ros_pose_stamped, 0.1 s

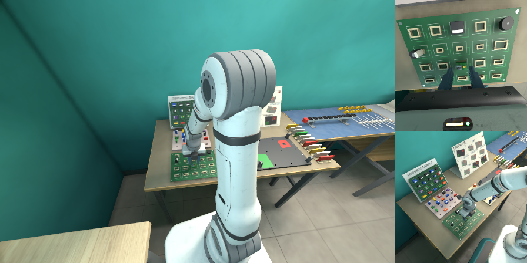R 420 22 865, 0 0 -100, -17 -99 0, 34. Camera 4 126 1470, 71 -21 -67, -29 -96 0
pose: {position: {x: 0.4202, y: 0.0216, z: 0.8651}, orientation: {x: -0.996, y: 0.084, z: -0.002, w: 0.000}}
gripper: {position: 0.0338}

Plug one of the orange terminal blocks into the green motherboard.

pose: {position: {x: 0.4430, y: 0.0243, z: 0.8720}, orientation: {x: -1.000, y: -0.021, z: -0.002, w: 0.000}}
gripper: {position: 0.0238}
